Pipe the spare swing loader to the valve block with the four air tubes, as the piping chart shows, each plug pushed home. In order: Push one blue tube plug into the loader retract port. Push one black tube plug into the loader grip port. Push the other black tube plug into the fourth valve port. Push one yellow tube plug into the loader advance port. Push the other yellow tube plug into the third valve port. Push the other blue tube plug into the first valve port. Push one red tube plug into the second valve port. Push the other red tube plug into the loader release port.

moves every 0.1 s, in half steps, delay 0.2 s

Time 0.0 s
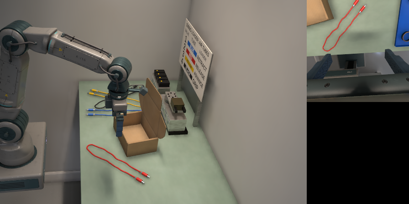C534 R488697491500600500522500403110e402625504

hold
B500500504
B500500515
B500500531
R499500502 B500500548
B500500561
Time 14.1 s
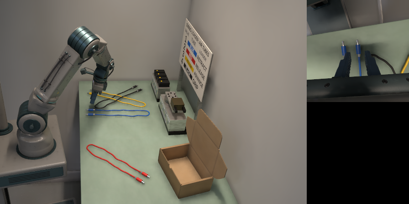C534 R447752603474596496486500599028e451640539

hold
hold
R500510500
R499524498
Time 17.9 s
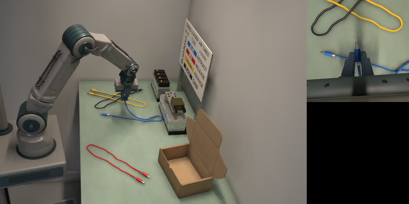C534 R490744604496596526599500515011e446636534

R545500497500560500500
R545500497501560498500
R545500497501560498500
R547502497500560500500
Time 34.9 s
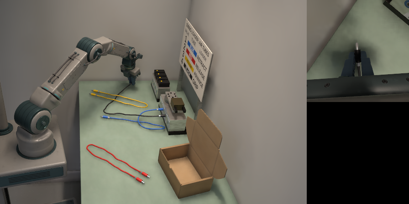C534 R496756672517596521578500437012e446670588

R549446425498550499500
R559478413498552499500
R562500410500554500500
R566528417500552500500
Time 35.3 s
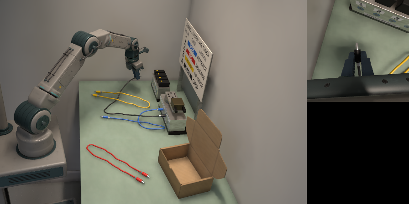C534 R505744659523596514552499415012e443661583

R569546429500546500500
R555552456498532499500
R535542481498516499500
R513524500500506500500
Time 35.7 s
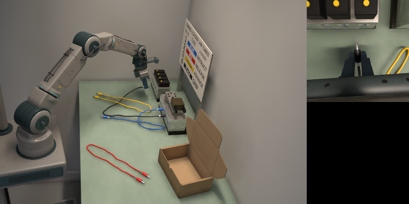C534 R518752644526596506523499403012e447663582

R506508502
hold
hold
hold
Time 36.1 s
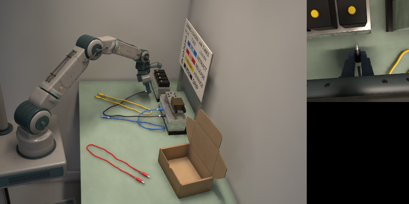C534 R520755644526596505520499402012e448666583

hold
R504502501
R512504503499500502500
R518504503
R520502504
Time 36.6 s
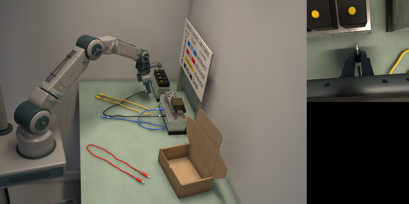C534 R521755645526596505520499402012e449667583

R518500503
R518498503
R518500503
R518500503
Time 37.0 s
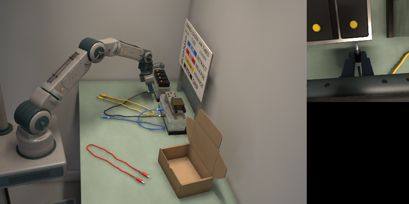C534 R525756645526597505520499402012e452670584

R519500506
R519500506
R521502506502498499500
R523502507
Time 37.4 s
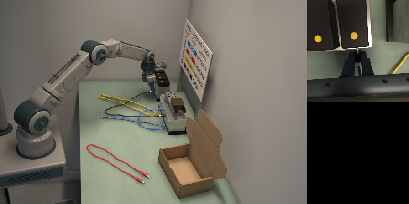C534 R527755646525597504520499402012e454673584

hold
R513502504
R503502503
R494502500
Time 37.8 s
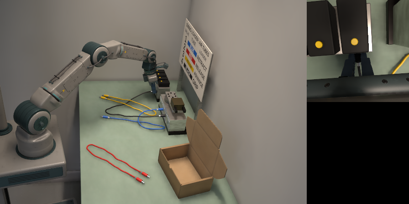C534 R528755646524597504520499402012e455674584

R490500499
R492500500
hold
hold
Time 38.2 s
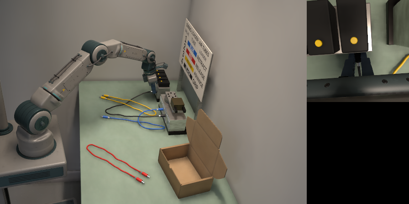C534 R528755646526596506521500402012e454671584

R492500500499500502516
hold
hold
R502500499
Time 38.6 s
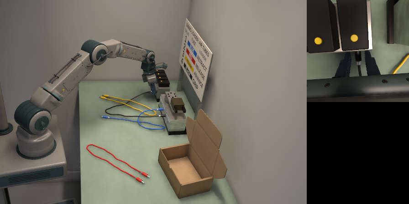C534 R527755646525597505521500402028e453671584

R499486498500498500500
R488458497501494498500
R472442496501480498500
R454448495500460500500
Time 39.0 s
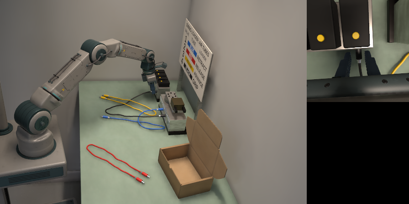C534 R526752646526596506523500403028e452669583

R445466496500446500500
R442480498500440500500
R442490498499438502500
R447496497498438501500
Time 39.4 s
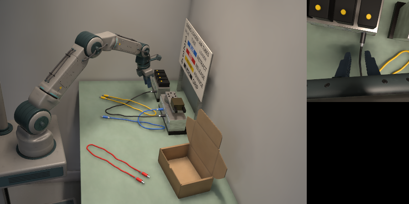C534 R515744645523596515554500416028e448657575

R449498497500438500500
R451500498500440500500
R453502497499440502500
R453502497499438502500
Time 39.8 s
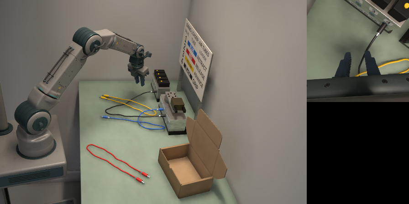C534 R505744645515596522585500447028e449651567

R453502497499438502500
R453502497500440500500
R455502497500440500500
R456500495500438500500
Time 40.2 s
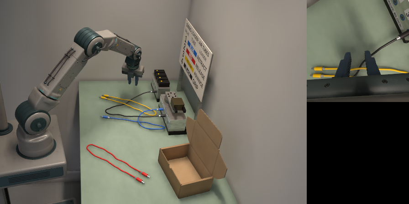C534 R495744644503596526599500488028e452650561

R456500493499438502500
R454502495499438502500
R454502495499440502500
R452502494500440500500
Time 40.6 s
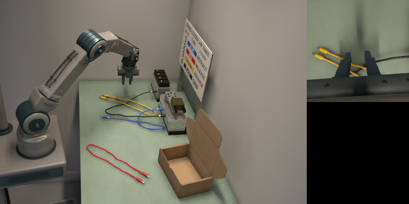C534 R486744643492597525595500531028e455650558

R452502492500440500500
R450504494500438500500
R450508492499438502500
R448512491499438502500
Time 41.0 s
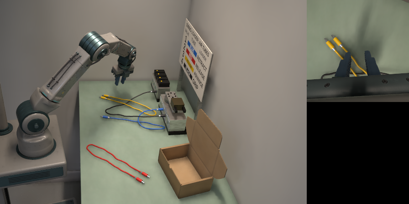C534 R476745642482597519573500568028e458652556

R447520491500440500500
R446530492500440500500e506514516
R456540493500448500500
R474542495500464500500
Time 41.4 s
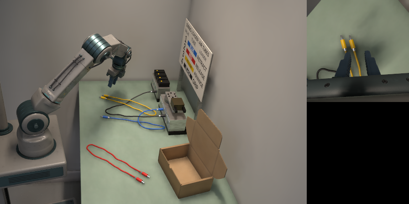C534 R465749640476597510537500593028e460654558

R491532495500480500500
hold
R500504500
hold
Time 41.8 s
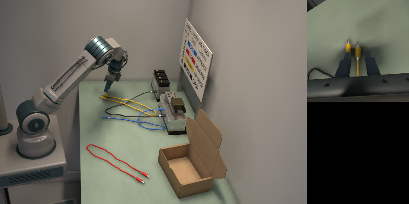C534 R462755639474596505519500598028e462658560

R502500501
R501506502500502500500
R503518503500504500500
R503534505500508500500
R503546505500514500500
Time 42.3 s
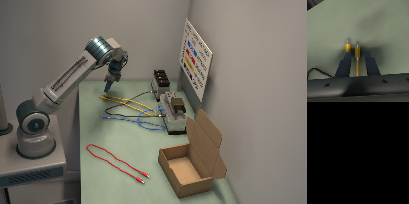C534 R462756640474596505521500598028e462658561

R501546502500512500500
R502534501502508501500
R500520500
hold
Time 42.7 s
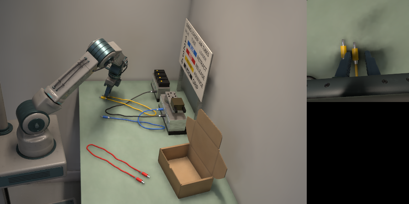C534 R462765641474596507528501596028e464662563

R499504498500500500493
R498504491
R497504491500500500477
hold
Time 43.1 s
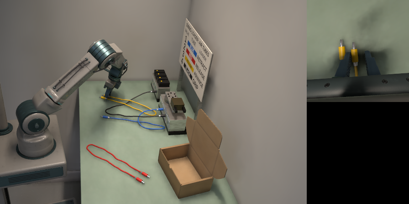C534 R462766640474596508529500596020e464662563

hold
hold
hold
hold
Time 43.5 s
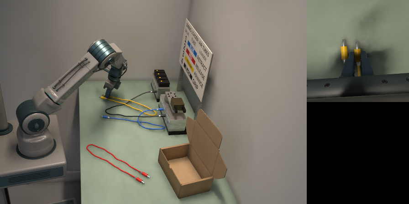C534 R462766640475596508529500596012e464661562

R494474498499504502500
R487446500499510502500
R482430505500528500500
R479436506500546500500
R479446508499556502500
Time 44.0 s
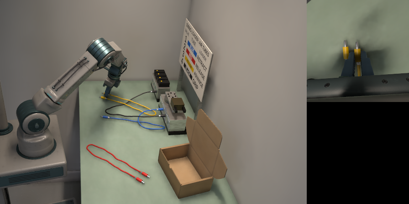C534 R461759640474596509534500594012e460656560

R477454508499558502500
R474464509501558502500
R471472508502558501500
R469480507502558501500
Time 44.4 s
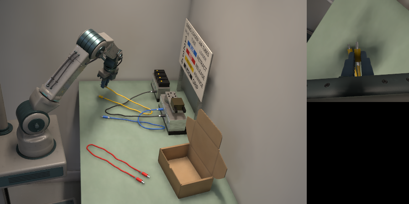C534 R456749641479596518568501574012e450646557

R466486509500560500500
R466494509500560500500
R469498506500558500500
R486498498502558501500
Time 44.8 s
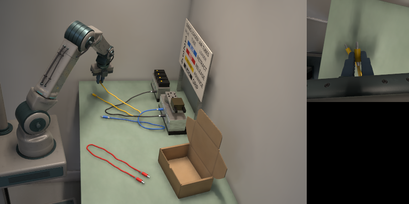C534 R449745643488596526592500539012e438639557

R505498489502558501500
R523500486502560501500
R534500485501560498500
R539500487501558498500
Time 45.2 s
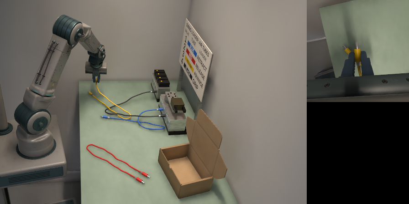C534 R448745642500596530600501499012e429636557

R540498485501558498500
R541500483501560498500
R540500485501560498500
R540500485502558499500
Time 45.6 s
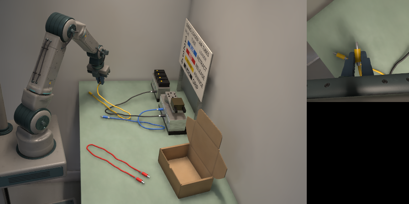C534 R456745639513595528591500458012e422635559

R542500483502558499500
R545500480501558498500
R547500481501560498500
R552498478501560498500
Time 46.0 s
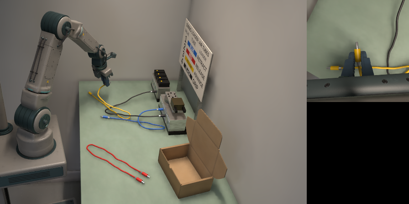C534 R464745636524595521566500425012e418635563

R558500473501556498500
R576500470501544498500
R594500463501532498500
R611500457
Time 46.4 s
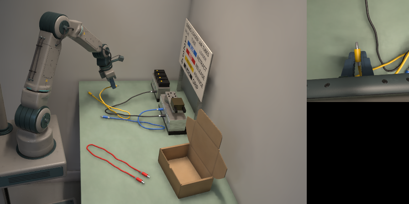C534 R475745631531594510531500405012e418638567

R620500454500506500500
R624502455
R623508457
R620524462
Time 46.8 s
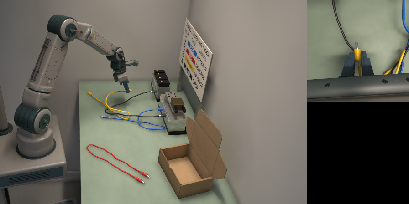C534 R498745623532594506520500402012e430641567

R611540470
R580546484
R545542497
R516524501
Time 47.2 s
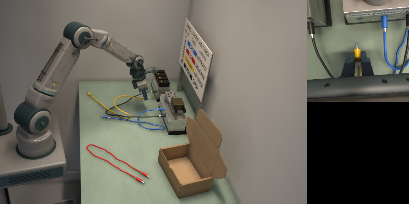C534 R522751616532595506520500402012e445649568

hold
hold
hold
hold
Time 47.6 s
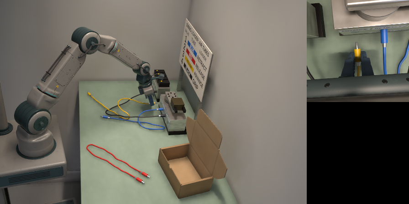C534 R525755615532594507521500402012e447651569

R500500500
R506502502
R513504506
R519504508501500498500
R522502504
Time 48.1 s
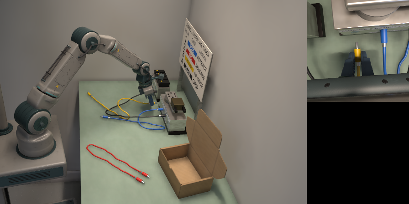C534 R526755616532594507521500402012e448652570

R522500502
R520500504
R517500505
R519500506
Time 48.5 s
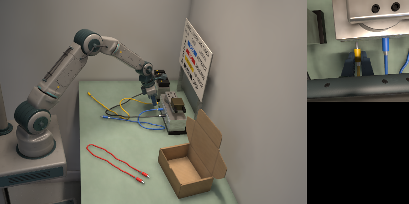C534 R530756617533594507521500402012e450655570

R521502506500500500500
R519502506
R521502506
R523502507
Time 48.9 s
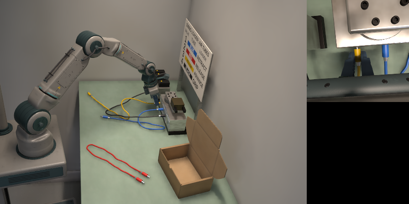C534 R532756617532594506520499402012e452656571

R519502506
hold
R512502503
R500502500
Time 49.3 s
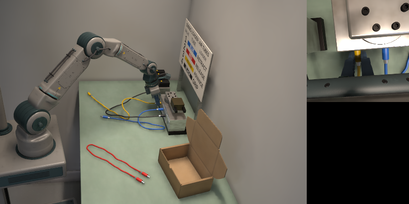C534 R534756618532595506520499402012e453657571

R494502500
hold
hold
R496502499
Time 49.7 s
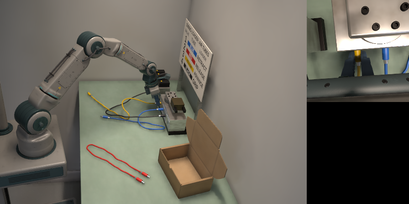C534 R534756618533594507520500402012e452656571

hold
R496502499499500502516
hold
R496500501500500500500
R498498499
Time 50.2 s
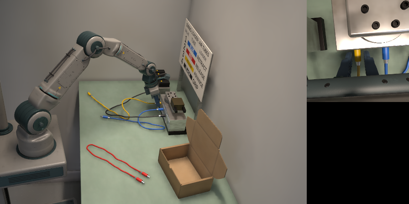C534 R533756618533594507520500402028e452656571

R494482500
R485456500500496500500
R458440508500484500500
R418442517499464502500
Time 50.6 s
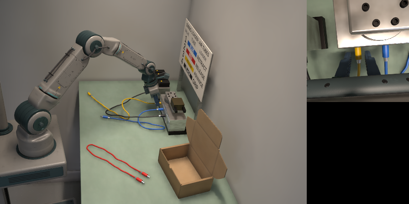C534 R532752618533594507521500402028e450654569

R394462527499448502500
R390482528498440501500
R396498528497440503500
R405502526497440503500
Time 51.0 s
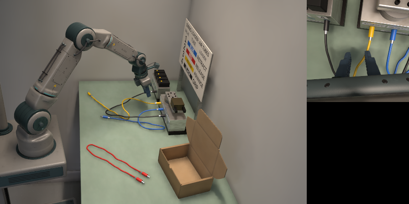C534 R513744622529594516551499414028e441643561

R410502523499440504500
R412502522499438504500
R412502522499438504500
R414502523498440501500
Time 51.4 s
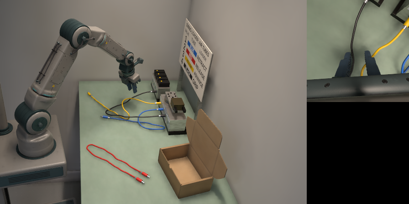C534 R494744627518595525583499444028e439639555

R415502521498440501500
R415502521498440501500
R413502520497440503500
R410502522498440501500
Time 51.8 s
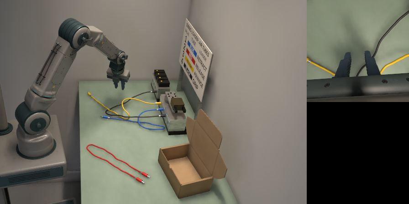C534 R476744632506596529599499483028e439637552

R406504520498440501500
R402504521498438501500
R398512522498438501500
R393530525498440499500
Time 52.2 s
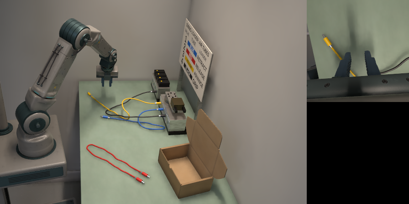C534 R457745636493596526596500527028e440638552

R409544519498452499500
R447550511498468499500
R480540503500484500500
R496520499
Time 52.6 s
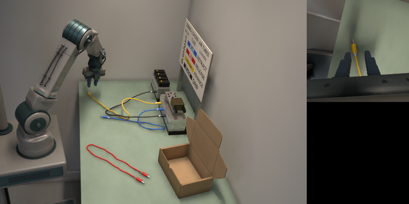C534 R439753640485597521582500558028e442642558

hold
hold
hold
hold
